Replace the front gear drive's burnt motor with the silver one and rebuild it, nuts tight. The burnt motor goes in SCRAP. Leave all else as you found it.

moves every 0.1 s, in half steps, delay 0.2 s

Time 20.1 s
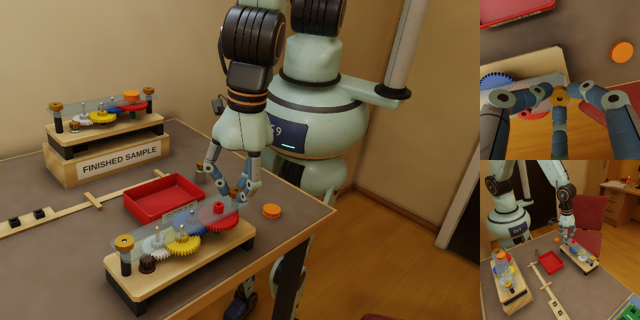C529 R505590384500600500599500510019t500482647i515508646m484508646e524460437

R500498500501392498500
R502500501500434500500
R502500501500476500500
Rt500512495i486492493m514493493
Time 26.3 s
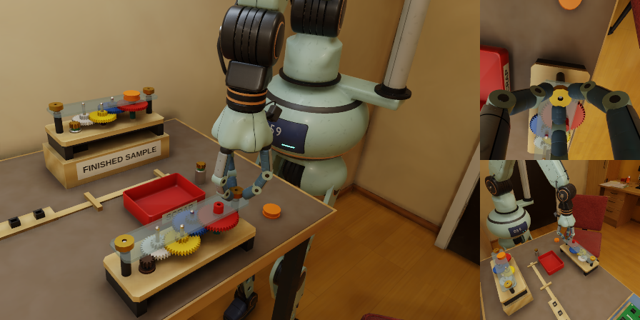C529 R505590384500600500548500413019t500483646i515510646m484507646e523460437

R502500501500386500500
R502500501500386500500
R502500501500386500500m514496493
R502500501500386500500
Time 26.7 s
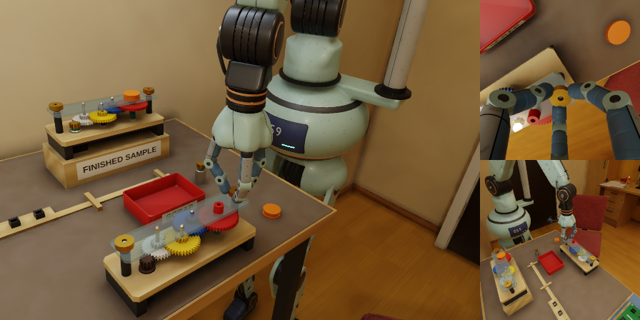C529 R505590383500600500598500479019t500483646i515510646m484508646e523461437

R499500502500388500500
R499500502500386500500
R499500502500396500500
R499500502500432500500
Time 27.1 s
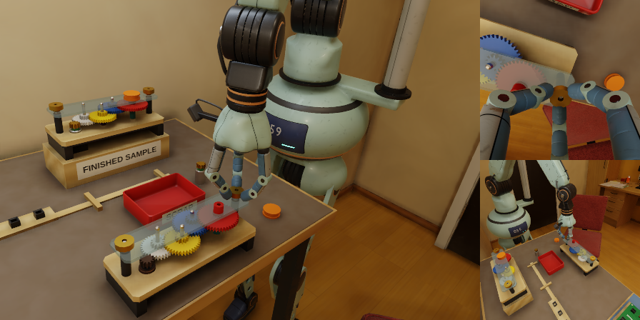C529 R505590383500600500580500560019t500483646i515510646m484508646e524461437

R499500502500474500500
hold
hold
Rt500508497i490493495m511497496
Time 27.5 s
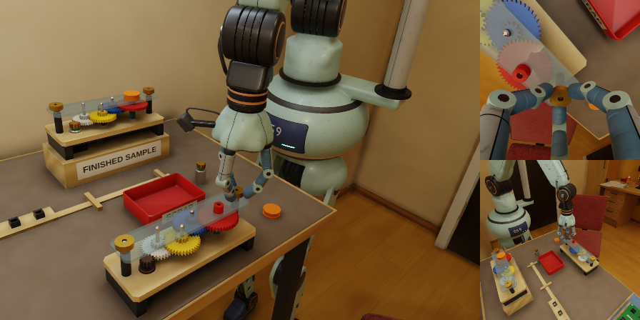C529 R505590383500600500549500587019t500483646i515510646m484508646e524460437

R499500502500506500500t500503499i496497499m504499499
R500500503500530500500t500499500i501500500m499501500
R499500504500558500500t500497500i503501500m497501500
R499500502500584500500t500496499i504502499m496502499
R499500502500604500500i503502500
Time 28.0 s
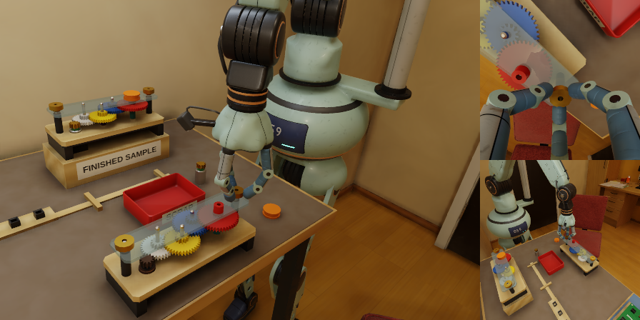C529 R505590384500600500557501582021t500482647i516510647m483509647e524460437

R500500500500612500500t500498500m499501500
R500500500500612500500
R500500500500614500500i501500500m500501500
R500500500502614501500t500499500m500501500
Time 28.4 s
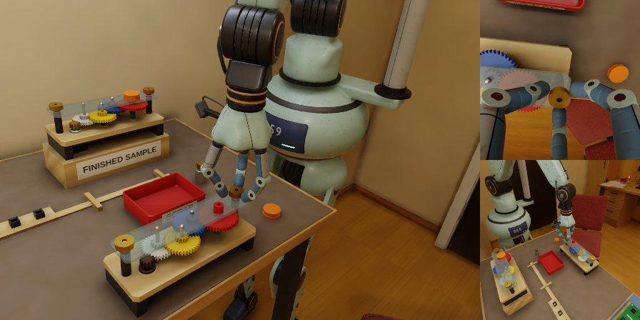C529 R505590384500600500597500524029t500478646i519512646m480510646e523460438

R500500500502614501500
R501500498500614500500
R501500498499612502500
R500500500499614502500
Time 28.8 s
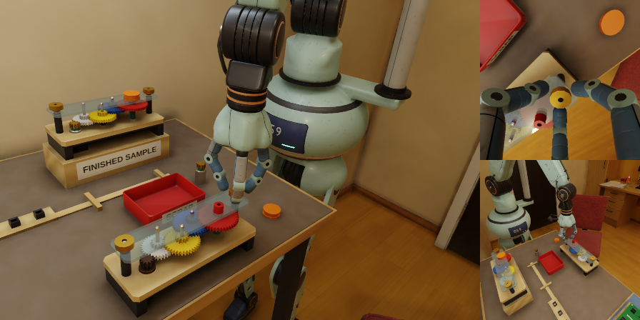C529 R505590384500600501582501442030t500477646i520512646m480511646e524460437

R500500500500614500500
R500500500500614500500
R500500500500614500500
R500500500499614502500
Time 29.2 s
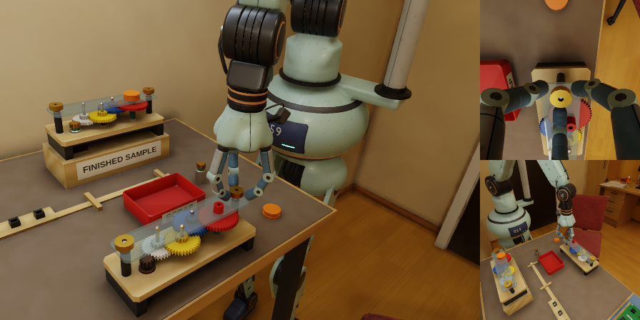C529 R505590384500600500511500401031t500476646i520512646m480511646e524460437

R500500500499614502500
R500500500500612500500
R500500500500612500500
R500500500499612502500
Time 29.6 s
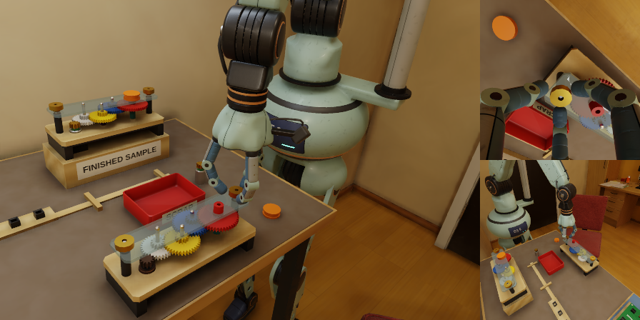C529 R505590384499600500432500427031t500476646i520512646m480511646e524460437

R500500500499614502500
R500500500500614500500
R500500500500612500500
R500500500499614502500
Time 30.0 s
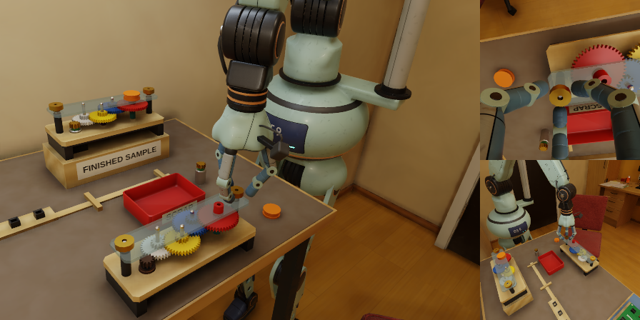C529 R505590384500600500400500503031t500476646i520512646m480511646e524460437

R500500500499616502500
R500500500500606500500
R500500500500566500500
R500500500500524500500
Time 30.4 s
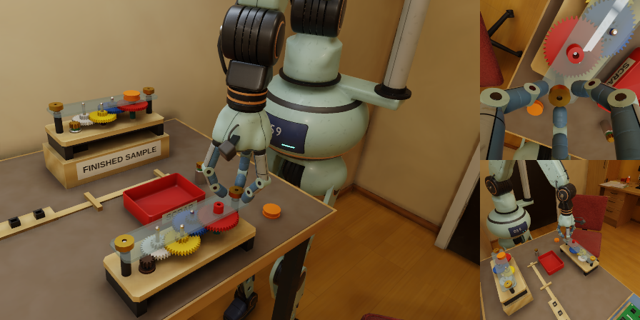C529 R505590384500600500437500578031t500476646i520512646m480511646e524460437

hold
hold
Rt500505500i496498500m504498500
R500500500500498500500
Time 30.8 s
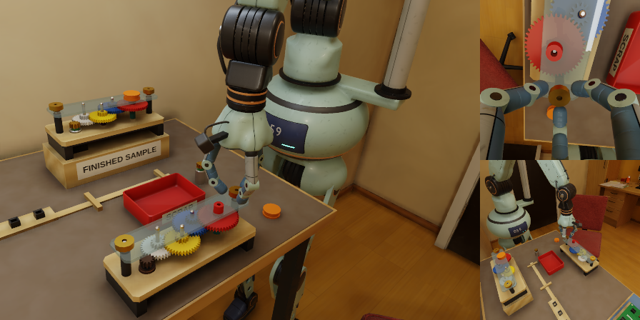C529 R505590384500600500463500593031t500476646i520512646m480511646e523460437

Ri496497500
R498500499500494500500t500499500i496497500m504498500
R498500499500472500500t500499500i499499500m504498500
R500500500500446500500t500503499i498498499m502498499
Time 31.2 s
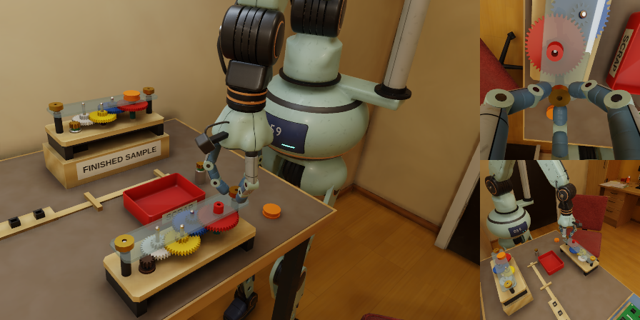C529 R505590384500600500461500592023t500480647i517510647m483510646e524460437

R500500500500418500500t500508497i493495496m507496496
R500500500500398500500t500511496i487492493m512493493
R500500500500388500500t500511495i487491492m513493492
R500500500501386498500m513494493
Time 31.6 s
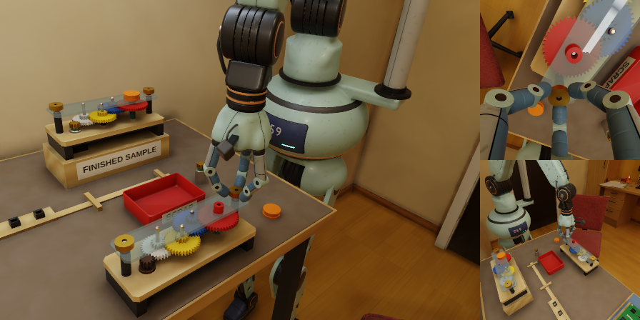C529 R505590384500600500423500564021t500481646i515510646m484508646e523460437

R500500500501388498500i488491493
R502498501500384500500m512494494
R502498501500386500500
R500498500501388498500
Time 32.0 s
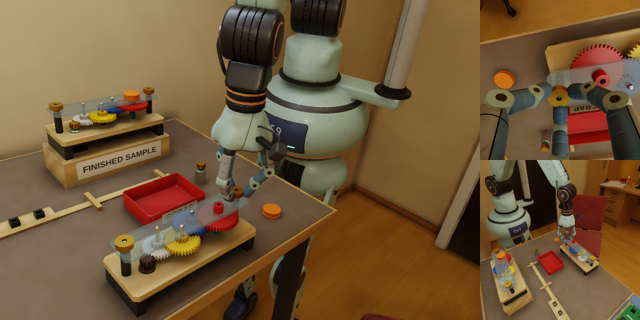C529 R505590384500600500401500484020t500481646i515510646m486509646e523461437

R500498500501388498500
R500498503500388500500
R500498503500386500500
R499500502501386498500
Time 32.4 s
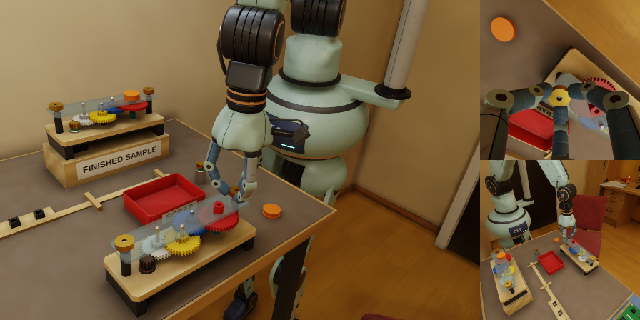C529 R505590383500600500447500415020t500482646i515510646m486509646e524461437

R499500502501386498500
R499498502500386500500
R499498502500386500500
R499498502500386500500
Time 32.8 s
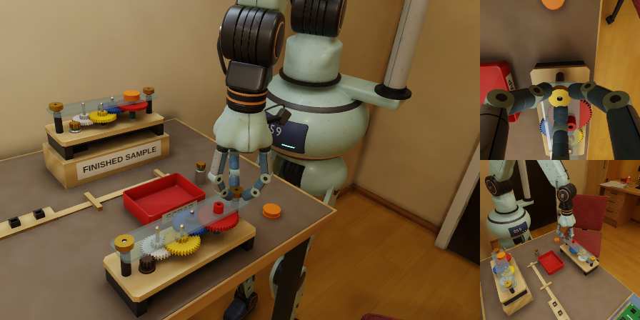C529 R505590384500600500529500404020t500482646i515510646m486509646e523461437

R499498502500386500500
R499498502500386500500
R499498502500386500500
R499498502500388500500
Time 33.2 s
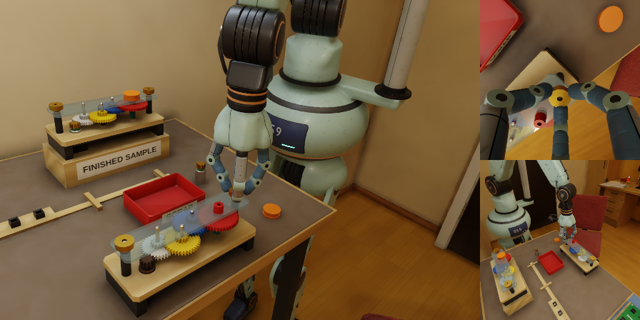C529 R505590384500600500592500460020t500482646i515510646m485509646e524460437

R497498500500388500500
R497498500500384500500
R497498500500384500500
R498498499500392500500
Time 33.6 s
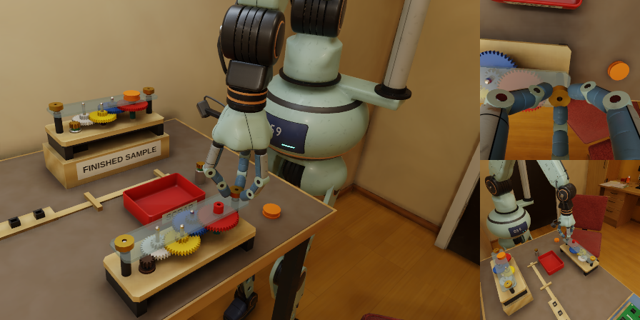C529 R505590384500600500591500541020t500482646i515510646m485509646e524460437

R498500499500434500500
hold
hold
hold
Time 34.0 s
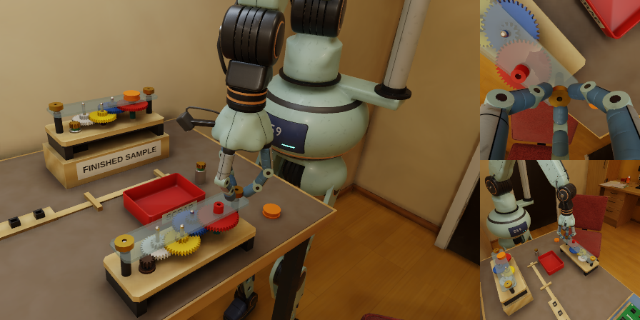C529 R505590384500600500550500587020t500482646i515510646m485509646e524460437

Rt500505498i493496497m506496497
R500498500500506500500t500499500i499500500m501500500
R500498500500528500500t500498500i502501500m498501500
R500500500500556500500t500497500i503501500m497502500
R498500499500582500500
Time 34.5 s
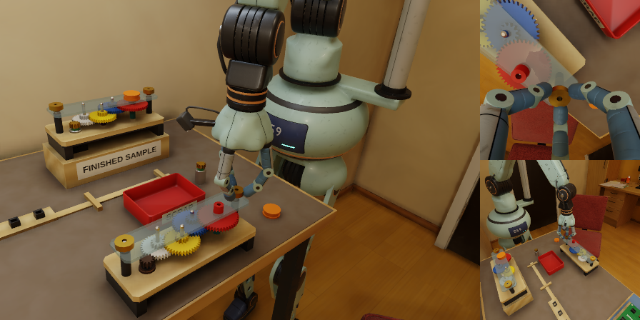C529 R505589384500600500553500585022t500481646i515511647m484510647e524460437

R500500500502604501500
R500500500502612501500
R500500500499612502500t500499500i502500500m499500500
R500500500499614502500m498500500
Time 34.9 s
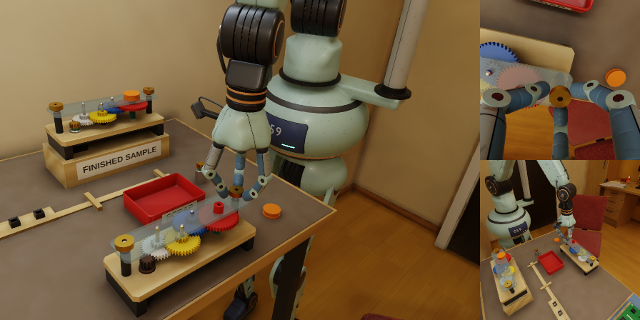C529 R505589384500600500594500535027t500478646i518512646m482512646e524460437

R500500500500612500500i502500500
R500500500500614500500
R500500500500614500500t500499500
R500500500500614500500
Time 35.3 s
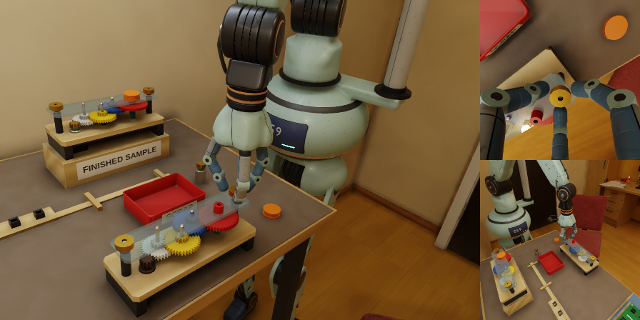C529 R505589384500600500588500452030t500477646i519512646m480512646e524460437

R500500500500612500500
R500500500500614500500
R500500500500616500500
R500500500502614501500
